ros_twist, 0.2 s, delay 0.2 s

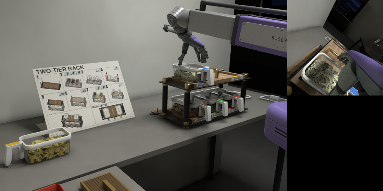R 717 185 1079, 1 1 -100, 40 -92 0, 93, tips 15 -18 118, 21 112 115, 4 113 118, -12 113 115, -28 108 93. Base. Camera -477 664 1274, 94 -20 -27, -21 -98 0

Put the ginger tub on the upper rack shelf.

twist: {linear: {x: -0.001, y: 0.001, z: 0.003}, angular: {x: 0.00, y: 0.00, z: 0.00}}
gripper: {position: 0.093}
thumb: {thumb_x: 0.000, thumb_y: 0.000, thumb_z: 0.000}
index: {index_x: 0.000, index_y: 0.000, index_z: 0.000}
middle: {middle_x: 0.000, middle_y: 0.000, middle_z: 0.000}
ring: {ring_x: 0.000, ring_y: 0.000, ring_z: 0.000}
little: {little_x: 0.000, little_y: 0.000, little_z: 0.000}
cmd_vel: {linear: {x: 0.000, y: 0.000}, angular: {z: 0.00}}
